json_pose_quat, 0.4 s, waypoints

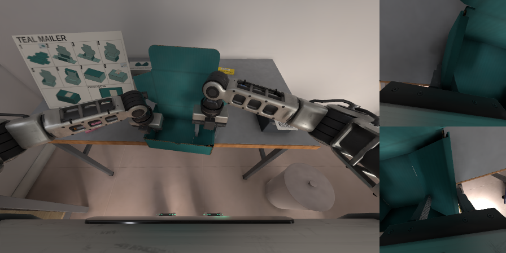R 383 -63 62, -12 4 -99, -12 -99 -2, 59. L 429 150 20, 21 -3 -98, -13 -99 0, 9. Base. Head 0 56. Camera 111 0 516, 56 0 -83, 0 -100 0
{"right": {"position": [0.383, -0.063, 0.062], "rotation": [0.015, -0.996, 0.060, 0.062], "gripper": 0.059}, "left": {"position": [0.429, 0.150, 0.020], "rotation": [0.008, 0.992, -0.066, 0.107], "gripper": 0.009}, "base": [0.000, 0.000, 0.000], "head": [-0.002, 0.978]}

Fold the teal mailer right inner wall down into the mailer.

{"right": {"position": [0.381, -0.064, 0.055], "rotation": [0.015, -0.996, 0.060, 0.068], "gripper": 0.054}, "left": {"position": [0.428, 0.151, 0.018], "gripper": 0.007}}
